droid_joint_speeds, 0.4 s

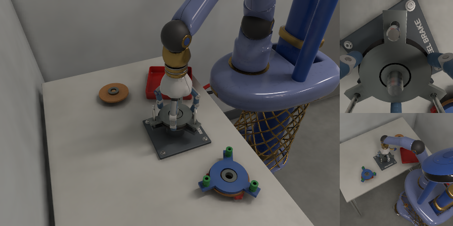R joints -39 24 -14 103 7 54 -99, 456 210 87, 0 0 -100, -52 85 0, 97, tips 0 -60 147, 48 27 147, -47 27 147. Torso joints 498. Camera 673 758 647, -25 -68 -69, -94 35 -1

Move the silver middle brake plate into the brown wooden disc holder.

[0.00, -0.02, 0.00, -0.01, -0.01, 0.03, 0.01, 0.45, 0.000, 0.025, -0.002, -0.035, -0.019, -0.007, 0.034, -0.019, -0.007, 0.000]
